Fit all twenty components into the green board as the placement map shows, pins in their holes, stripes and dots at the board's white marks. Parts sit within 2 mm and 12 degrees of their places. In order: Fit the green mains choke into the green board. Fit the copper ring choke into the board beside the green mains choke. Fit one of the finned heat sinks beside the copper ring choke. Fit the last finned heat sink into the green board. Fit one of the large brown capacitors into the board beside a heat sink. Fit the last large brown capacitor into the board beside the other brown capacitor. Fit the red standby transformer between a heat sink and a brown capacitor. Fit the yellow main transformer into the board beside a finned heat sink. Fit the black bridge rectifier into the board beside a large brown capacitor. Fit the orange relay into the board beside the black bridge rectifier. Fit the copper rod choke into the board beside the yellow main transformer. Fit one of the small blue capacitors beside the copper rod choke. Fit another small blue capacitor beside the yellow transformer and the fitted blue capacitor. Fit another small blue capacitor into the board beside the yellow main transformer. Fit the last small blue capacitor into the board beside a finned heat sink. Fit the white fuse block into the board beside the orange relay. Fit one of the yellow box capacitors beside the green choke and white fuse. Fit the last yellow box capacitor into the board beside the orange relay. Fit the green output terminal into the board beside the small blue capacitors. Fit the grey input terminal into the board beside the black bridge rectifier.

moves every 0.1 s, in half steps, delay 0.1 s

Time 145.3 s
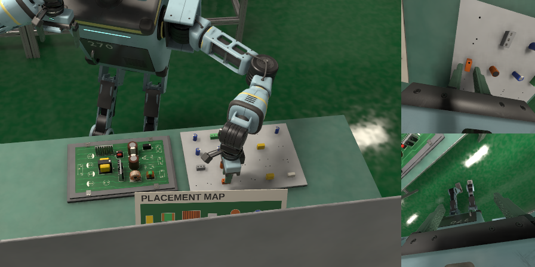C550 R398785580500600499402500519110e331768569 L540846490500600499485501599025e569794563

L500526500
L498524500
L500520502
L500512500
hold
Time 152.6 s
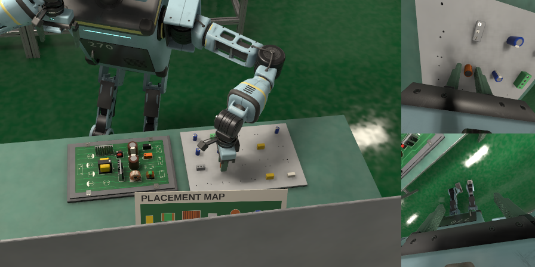C550 R398785580500600499402500519110e331768569 L537852507500600499485501599030e576793575

L500500500500500500470
hold
hold
hold
L500498500
L500482500
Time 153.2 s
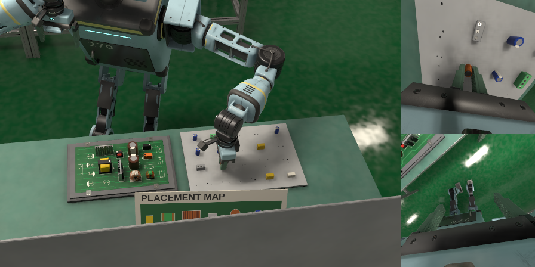C550 R398785580500600499402500519110e331768569 L537852507500600499485501599016e576793575

L496464500
L482440495
L461426491
L431434485
L406456479e461496437
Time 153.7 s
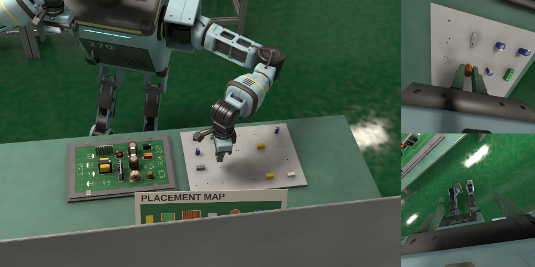C550 R398785580500600499402500519110e331768569 L529837505500600499485501599016e573792569

L390478474e451498427
L382492473
L378502473
L380502473
L380500473
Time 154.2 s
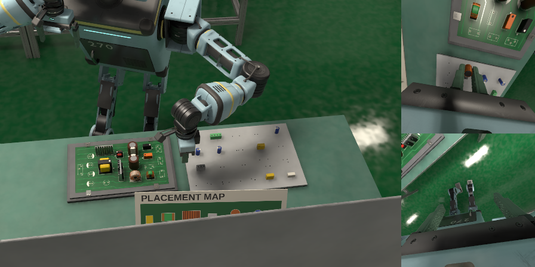C550 R398785580500600499402500519110e331768569 L498834498501600499485501599016e556793549

L382500473
L382502475
L380502473
L380500473
L382500475e395490464
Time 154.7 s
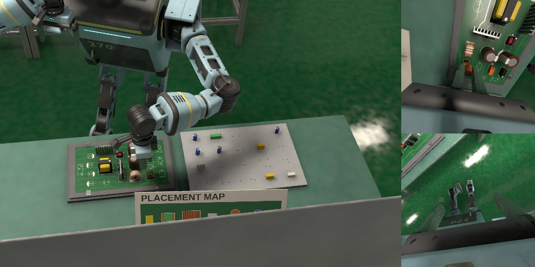C550 R398785580500600499402500519110e331768569 L465834491501600499485501599016e529794533

L390506476
L400516477
L425536483
L451550490
L477548494
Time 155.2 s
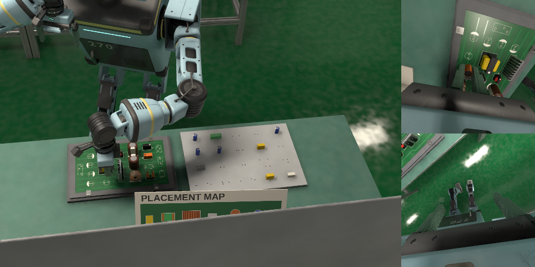C550 R398785580500600499402500519110e331768569 L442841486501600499485502599016e506795529

L494534498
L502518500
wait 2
L500500500
L500502500
L500508500
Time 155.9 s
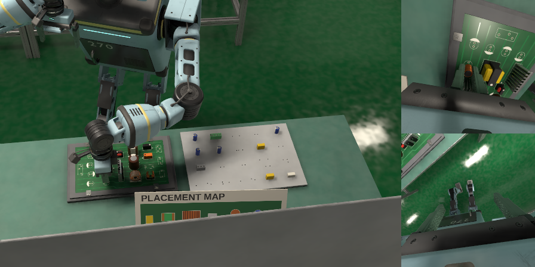C550 R398785580500600499402500519110e331768569 L441845486500600498485502599016e506797529

L500514500
L500516500
L500512500
L500510500
L500508500
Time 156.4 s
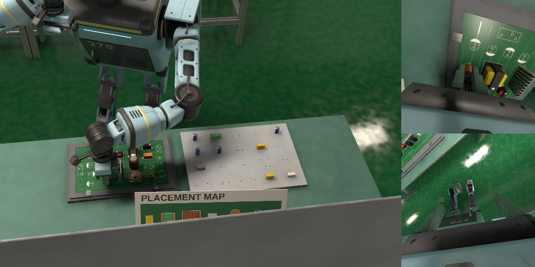C550 R398785580500600499402500519110e331768569 L441848486500600498485502599016e506799529

hold
hold
L500502500500500500515
L500502500500500500512
hold
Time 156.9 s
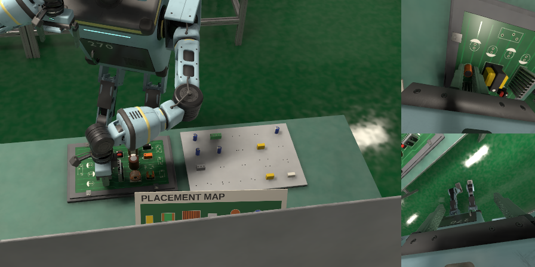C550 R398785580500600499402500519110e331768569 L441849486500600498485502599028e506799529

hold
L500496500
L500480500
L502460500
L514440505
L533434514
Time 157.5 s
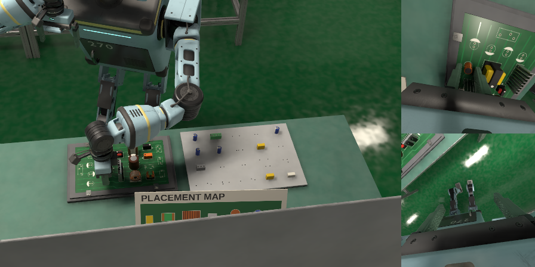C550 R398785580500600499402500519110e331768569 L441844486500600498485502599028e507796529

L564452523
L591480535
L612494544
L618498548
L622500549
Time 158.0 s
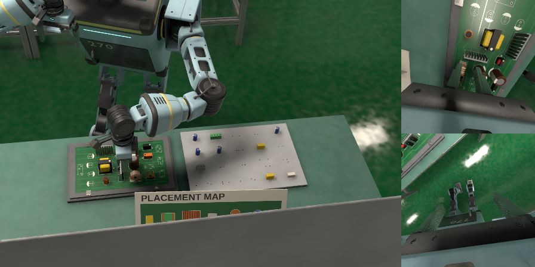C550 R398785580500600499402500519110e331768569 L463835495500600498485502599028e533794535

L624500551
L624500551
L624502551
L626500551
L626500551
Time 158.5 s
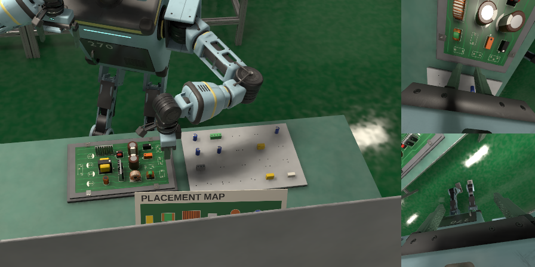C550 R398785580500600499402500519110e331768569 L497835508500600498485502599028e562794555

L624500549
L620504549
L610522544
L593538537
L562540526
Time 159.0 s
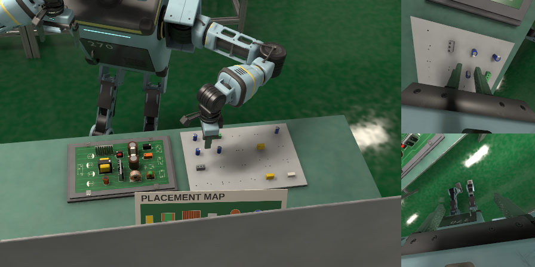C550 R398785580500600499402500519110e331768569 L528839521500600499485501599028e579789582

L535534513
L514520505
hold
hold
L500512500
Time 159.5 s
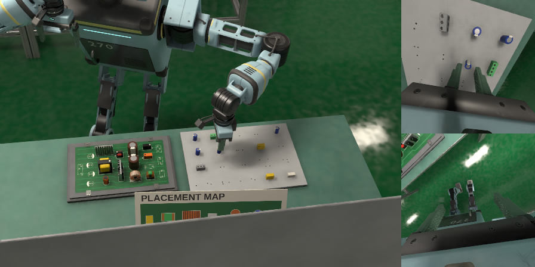C550 R398785580500600499402500519110e331768569 L535845523500600499485501599028e581788586

L500524500
L500530500
L500530500
L500522500
L498514500
